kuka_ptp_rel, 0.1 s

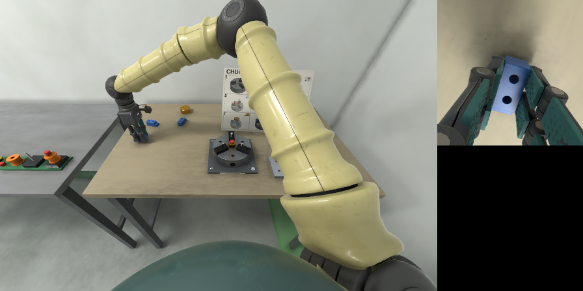R joints 121 5 50 83 -51 -63 -17, 797 112 38, 0 0 -100, -96 28 0, 24. Torso joints 530. Base. Head -21 44. Camera 128 -29 523, 67 -26 -69, -36 -93 0

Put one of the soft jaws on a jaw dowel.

PTP_REL {A1 0.84, A2 0.41, A3 0.54, A4 0.04, A5 0.37, A6 -0.99, A7 1.22}
GRIP(0.0)
